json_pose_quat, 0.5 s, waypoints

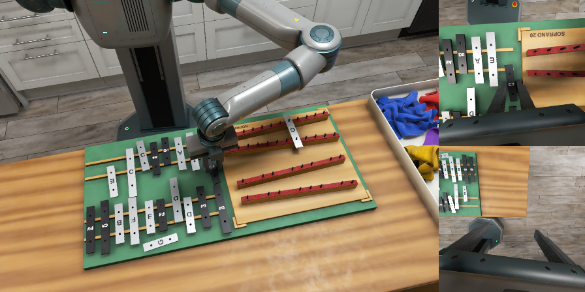R 480 -364 1141, 0 0 -100, 0 -100 0, 128. L 541 245 836, -11 -3 -99, -24 97 0, 28. Base. Camera 1095 259 1727, -57 1 -82, 6 100 -3
{"right": {"position": [0.480, -0.364, 1.141], "rotation": [0.000, -1.000, 0.000, 0.001], "gripper": 0.128}, "left": {"position": [0.541, 0.245, 0.836], "rotation": [0.056, 0.121, -0.991, 0.007], "gripper": 0.028}, "base": [0.000, 0.000, 0.000]}

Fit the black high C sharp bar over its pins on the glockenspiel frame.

{"right": {"position": [0.480, -0.363, 1.141], "rotation": [0.000, -1.000, 0.000, 0.000]}, "left": {"rotation": [0.049, 0.121, -0.991, 0.007], "gripper": 0.000}, "base": [0.000, -0.001, 0.000]}
